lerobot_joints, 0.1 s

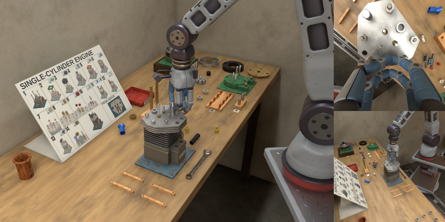R joints 29 13 123 0 43 45, 657 -209 187, 1 -1 -100, 26 -96 1, 0, tips 20 1 138, 18 6 144, -18 4 144, -18 -5 145. Torso joints 399. Base. Camera 755 752 761, -5 -85 -52, -100 6 0
{"j1.pos": 29.4, "j2.pos": 12.9, "j3.pos": 123.4, "j4.pos": -0.2, "j5.pos": 43.0, "j6.pos": 45.4, "grip.pos": 0, "thumb_x.pos": 20.5, "thumb_y.pos": 0.6, "thumb_z.pos": 138.0, "index_x.pos": 18.4, "index_y.pos": 6.0, "index_z.pos": 144.0, "middle_x.pos": -18.4, "middle_y.pos": 3.9, "middle_z.pos": 144.3, "ring_x.pos": -18.4, "ring_y.pos": -4.6, "ring_z.pos": 144.6, "t1.pos": 398.7, "forward.pos": 0.0, "left.pos": 0.0, "turn_left.pos": 0.0}

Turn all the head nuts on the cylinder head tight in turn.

{"j1.pos": 29.7, "j2.pos": 12.5, "j3.pos": 124.1, "j4.pos": -0.2, "j5.pos": 43.2, "j6.pos": 44.9, "grip.pos": 0, "thumb_x.pos": 18.5, "thumb_y.pos": 25.6, "thumb_z.pos": 119.0, "index_x.pos": 18.4, "index_y.pos": -43.0, "index_z.pos": 94.0, "middle_x.pos": -18.4, "middle_y.pos": -45.0, "middle_z.pos": 91.6, "ring_x.pos": -18.4, "ring_y.pos": 45.3, "ring_z.pos": 91.8, "t1.pos": 398.9, "forward.pos": -0.2, "left.pos": -0.2, "turn_left.pos": 0.0}
